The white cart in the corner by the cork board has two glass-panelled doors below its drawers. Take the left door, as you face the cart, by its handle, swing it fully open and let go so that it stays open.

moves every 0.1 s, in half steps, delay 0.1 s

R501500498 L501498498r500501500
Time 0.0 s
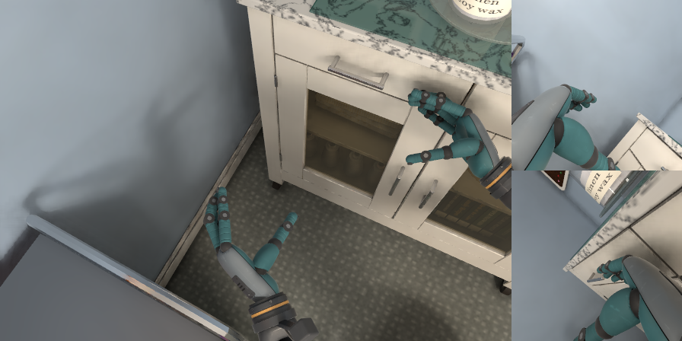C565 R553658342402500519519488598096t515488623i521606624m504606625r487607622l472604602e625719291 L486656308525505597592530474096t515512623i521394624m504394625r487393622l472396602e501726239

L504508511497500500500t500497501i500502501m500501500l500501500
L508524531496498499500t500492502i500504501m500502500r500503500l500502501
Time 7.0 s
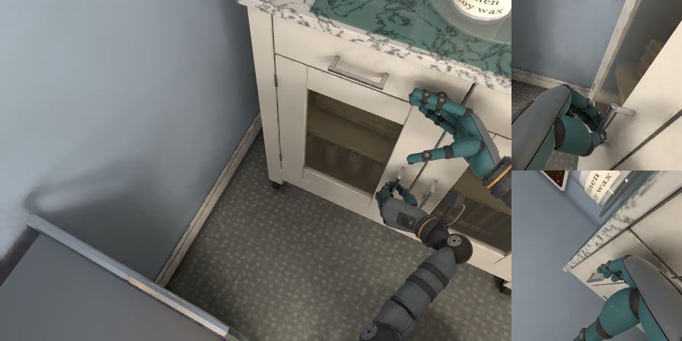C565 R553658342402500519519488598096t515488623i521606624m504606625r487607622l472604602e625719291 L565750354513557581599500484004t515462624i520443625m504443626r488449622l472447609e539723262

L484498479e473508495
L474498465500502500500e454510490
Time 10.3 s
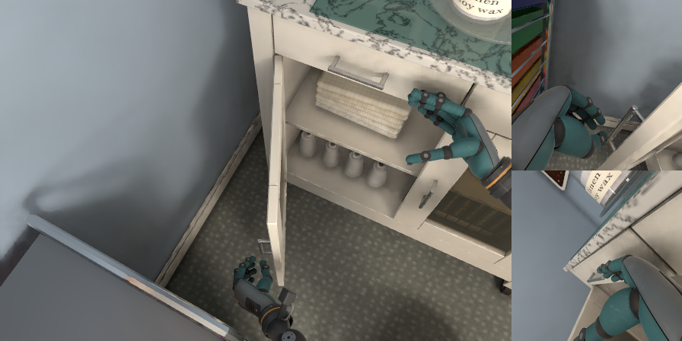C565 R553658342402500519519488598096t515488623i521606624m504606625r487607622l472604602e625719291 L480749307513557581599500484012t514465624i521439625m503438626r488443622l472441609e474699208

L533488457508466499500r500493500l501493500e521546497
L545486462508466499500e535570498
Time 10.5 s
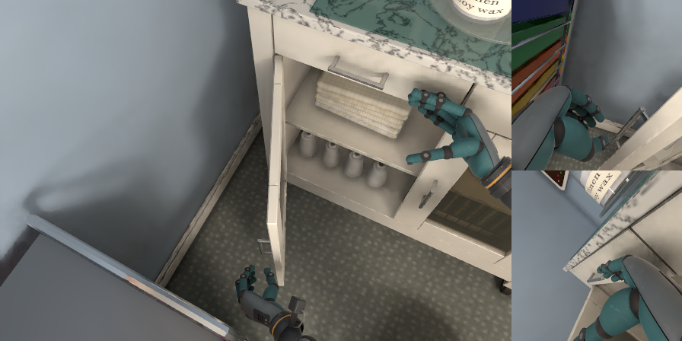C565 R553658342402500519519488598096t515488623i521606624m504606625r487607622l472604602e625719291 L481748302502555584600501497021t514470625i521435625m503434626r488437622l472433609e475701207

L560482472507464501500t501501500e556596511
L571478484507464501500e580614529
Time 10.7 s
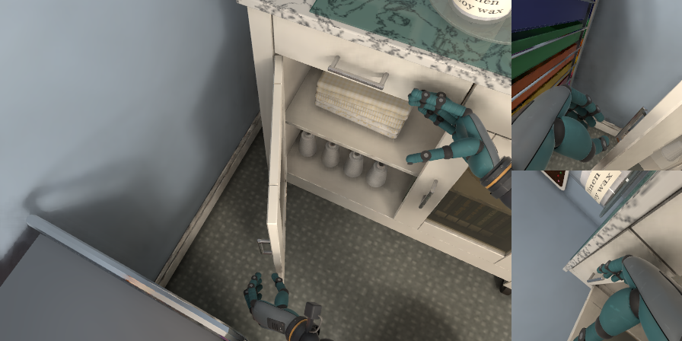C565 R553658342402500519519488598096t515488623i521606624m504606625r487607622l472604602e626719291 L486746298491552585600500510022t514471625i521435625m503434626r488434622l472432609e479708207

L578476498507464501500e605618546
L581476513507464504500t500501500e626608565
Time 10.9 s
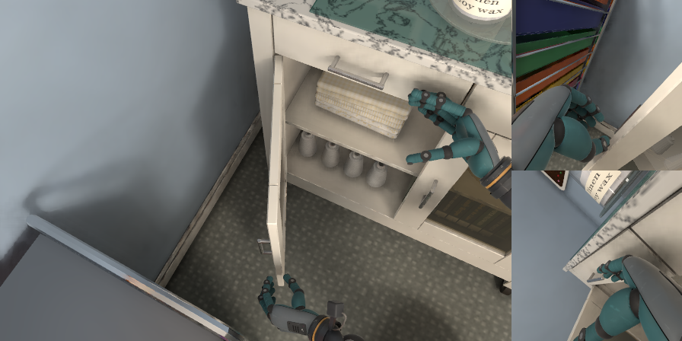C565 R553658342402500519519488598096t515488623i521606624m504606625r487607622l472604602e626719291 L494743297480550584597500523022t515471625i521435625m503434626r488434622l473432609e487720209

L577474533507464504500e642584580
L568472550507464504500e644556587
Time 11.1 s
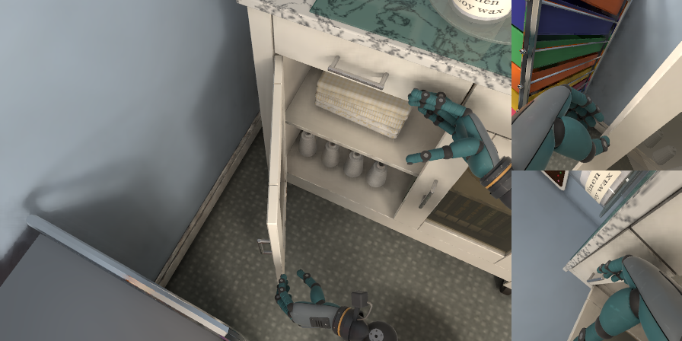C565 R553658342402500519519488598096t515488623i521606624m504606625r487607622l472604602e625719291 L502741299468548582593501536023t515472625i521435625m503434626r488434622l473432609e500732216

L542472565507470504500e621526586
L513474574509478505500e579502580
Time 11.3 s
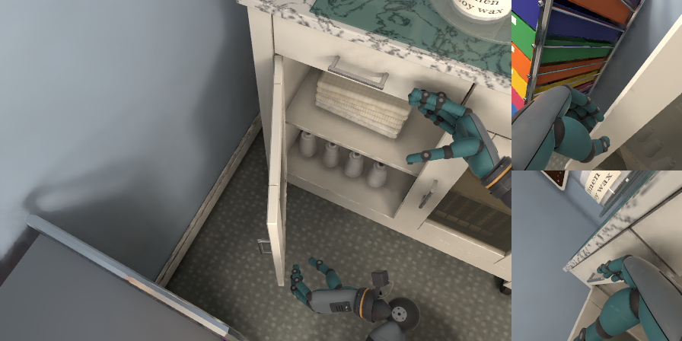C565 R553658342402500519519488598096t515488623i521606624m504606625r487607622l472604602e625719291 L508737305456545578587501549023t515472625i521435625m503434626r488434622l473432609e516738225

L487478565507488504500e531488563
L469482549506496502500
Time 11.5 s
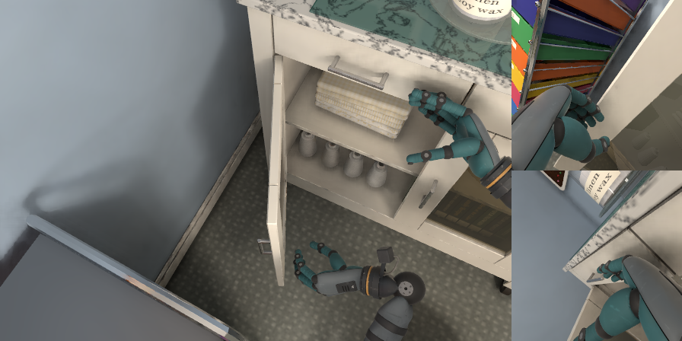C565 R553658342402500519519488598096t515488623i521606624m504606625r487607622l472604602e625719291 L508735313450542576584501555023t515472625i521435625m503434626r488434622l473432609e525738234

L458486535506498502500
L448488524506500502500
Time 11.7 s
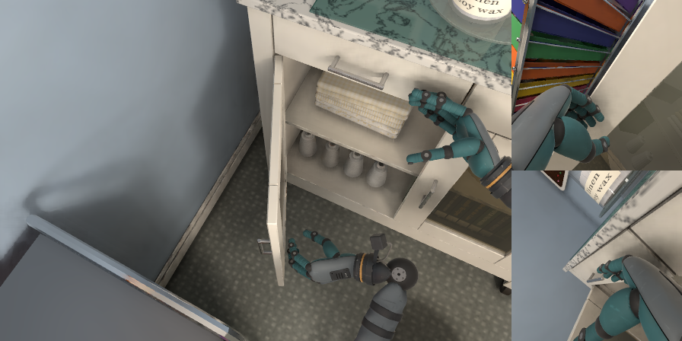C565 R553658342402500519519488598096t515488623i521606624m504606625r487607622l472604602e625719291 L504733318449540576583500556023t515472625i521435625m503434626r488434622l473432609e526737239

L437486510507504504500
L428486499509508505500m501499500
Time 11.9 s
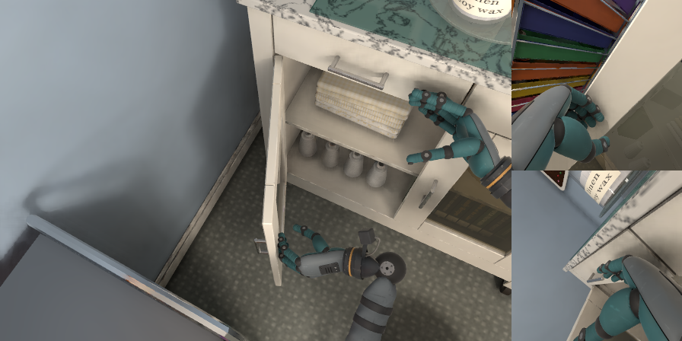C565 R553658342402500519519488598096t515488623i521606624m504606625r487607622l472604602e625719291 L498732321448538577583500556023t515472625i521435625m503435626r488434622l473432609e523736240

L423486495509510505500e463502466
L420486498508508506500
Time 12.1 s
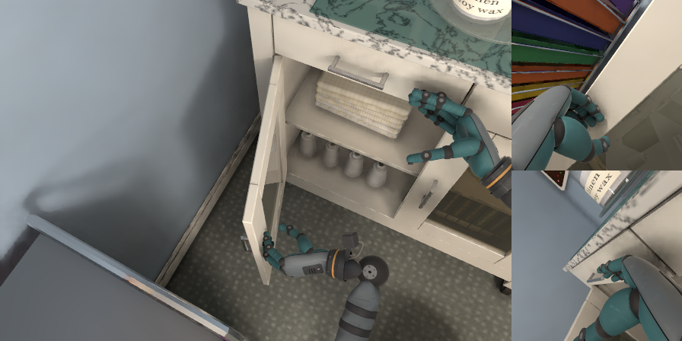C565 R553658342402500519519488598096t515488623i521606624m504606625r487607622l472604602e625719291 L489730321450535579585500553023t515472625i521435625m504434626r488434622l473432609e518735238

L422488505508508506500
L422490512509508505500
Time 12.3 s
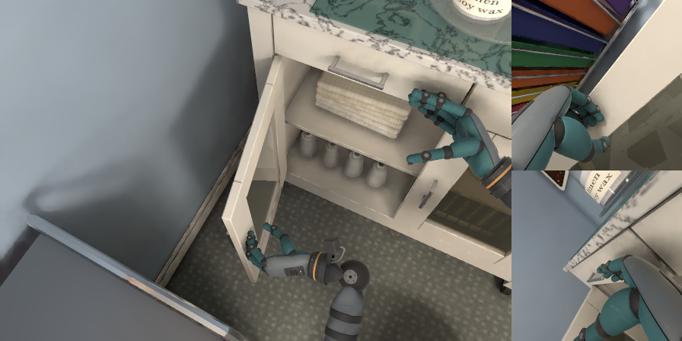C565 R553658342402500519519488598096t515488623i521606624m504606625r487607622l472604602e625719291 L480728321452531582586500551023t515472625i521435625m504434626r488434622l473432609e514735234

L423492516509508505500
L426492519509508505500
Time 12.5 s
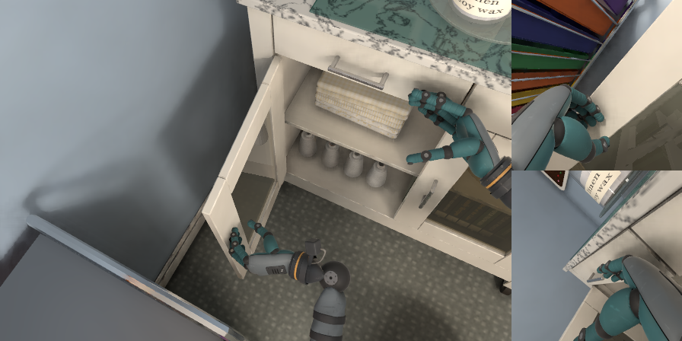C565 R553658342402500519519488598096t515488623i521606624m504606625r487607622l472604602e625719291 L472728323454527584588500548023t515472625i521435625m504434626r488434622l473432609e510734232

L435494521509506505500e466480503
L439494522507506504500
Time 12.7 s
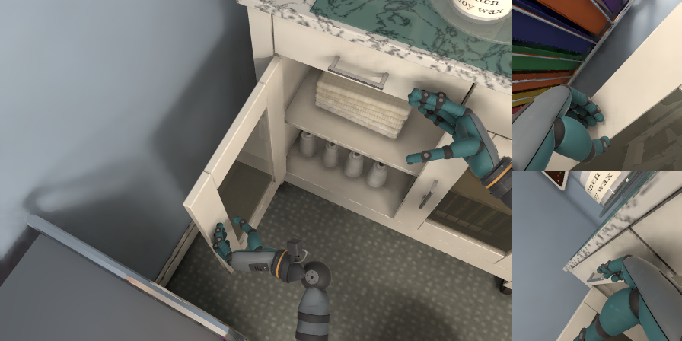C565 R553658342402500519519488598096t515488623i521606624m504606625r487607622l472604602e625719291 L464727326456524587589500545023t515472625i521435625m504434626r488434622l473432609e506732231

L447496523507506504500
L452496522507506504500
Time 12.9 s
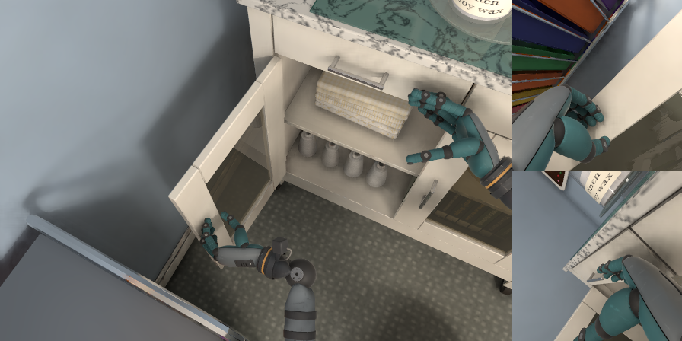C565 R553658342402500519519488598096t515488623i521606624m504606625r487607622l472604602e625719291 L457726328458521588590500543023t515472625i521435625m504434626r488434622l473432609e502730232

L459496523506504502500
L466498521504504501500
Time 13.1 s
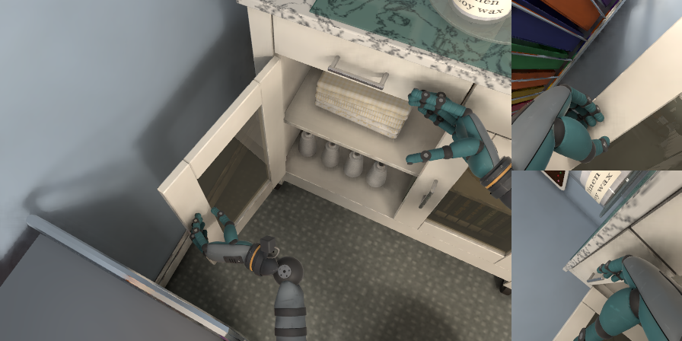C565 R553658342402500519519488598096t515488623i521606624m504606625r487607622l472604602e625719291 L452726331459518590591500541023t515472625i521435625m504434626r488434622l473432609e500728233

L472498518503504503500e507496519
L477498515503502503500
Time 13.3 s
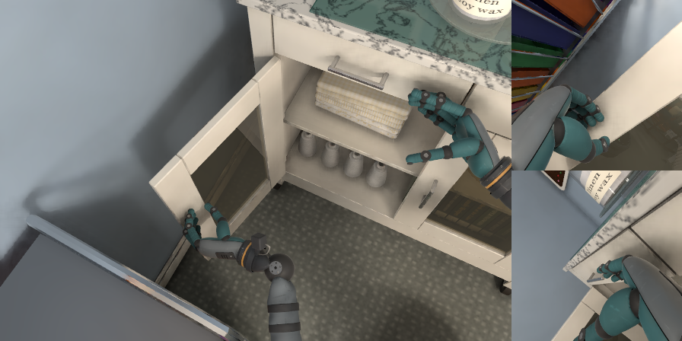C565 R553658342402500519519488598096t515488623i521606624m504606625r487607622l472604602e625719291 L448726334461516591592500540023t515472625i521435625m504434626r488434622l473432609e500727235

L484500513
L488498508503502500500e504498514
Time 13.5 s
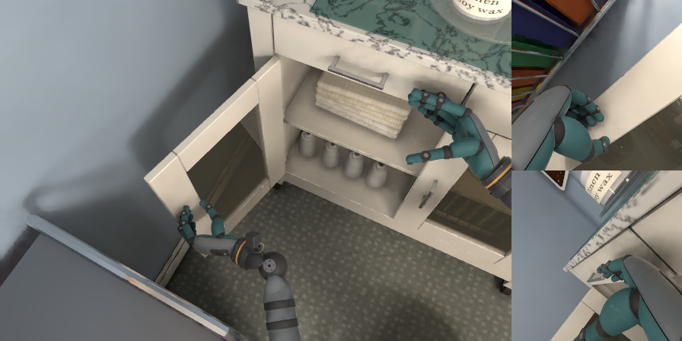C565 R553658342402500519519488598096t515488623i521606624m504606625r487607622l472604602e625719291 L446726335461515591592500539023t515472625i521435625m504434626r488434622l473432609e501727237

L495498503
Li500497501
